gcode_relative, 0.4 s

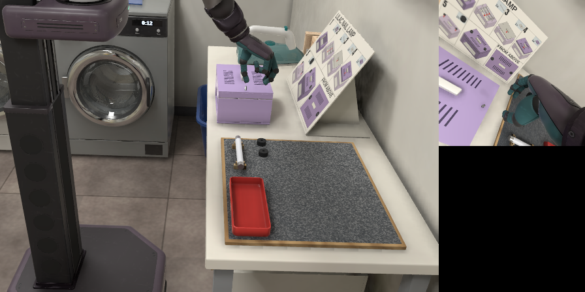R 517 20 163, 1 0 -100, 100 0 1, 38, tips 15 20 124, 24 73 125, 6 73 125, -10 40 66, -21 39 60. Base. Camera 369 -1260 685, 4 86 -50, 100 -1 5

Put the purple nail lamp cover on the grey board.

G91 G1 X-16.7 Y92.7 Z4.9 A0.1 B-0.2 C0.8 S37.9
